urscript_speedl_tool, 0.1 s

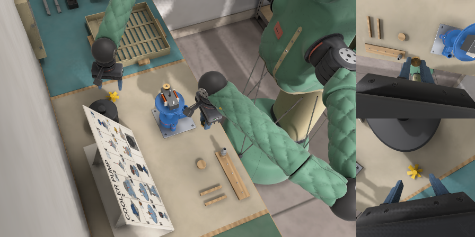R -211 1232 916, 0 100 0, -100 0 5, 68. L 146 1126 694, 0 100 -1, -36 1 93, 24. Base. Camera 1306, 4 85 53, 100 -5 0

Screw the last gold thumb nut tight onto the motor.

speedl(in_tool([0.000, 0.000, 0.000, 0.00, 0.00, 0.00]), a=5) # right
rq_move(97) # right
speedl(in_tool([0.041, 0.120, -0.080, -0.08, -0.01, -1.41]), a=5) # left
rq_move(226) # left
set_base([0.000, 0.000, 0.00])
